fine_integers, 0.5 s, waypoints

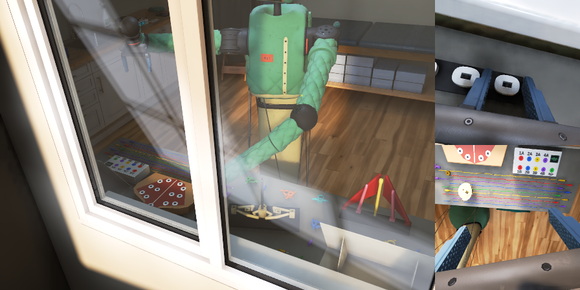R 444 -641 1390, 0 0 -100, 0 -100 0, 110. L 862 -279 811, 71 -22 -67, -29 -96 0, 43. Base. Camera 2169 185 2097, -82 -22 -53, -22 97 -7
44401,-64138,139024,-31404,6,36,11000,86238,-27873,81069,27346,-4114,12142,4324,0,0,0

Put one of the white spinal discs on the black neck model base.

44362,-64075,139059,-31412,4,16,11000,86230,-27938,80815,27332,-4107,12145,324,-1,-12,-2
